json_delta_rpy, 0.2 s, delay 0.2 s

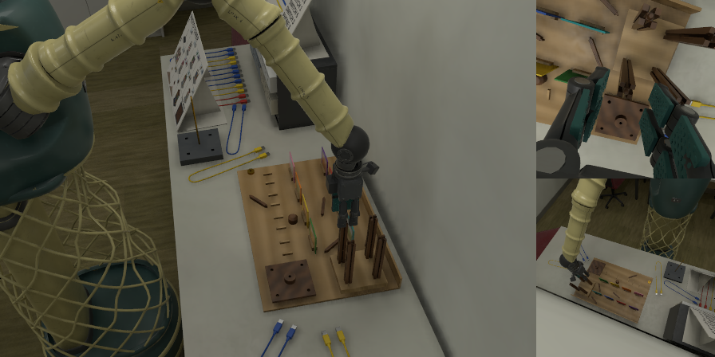R 772 -493 1050, 0 0 -100, -13 -99 0, 45. Base. Camera 367 -1327 2068, 17 70 -70, 96 -29 -5

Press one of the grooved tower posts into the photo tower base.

{"arm": {"position": {"x": 0.8, "y": -1.0, "z": -21.6}, "grip": 0.39}}
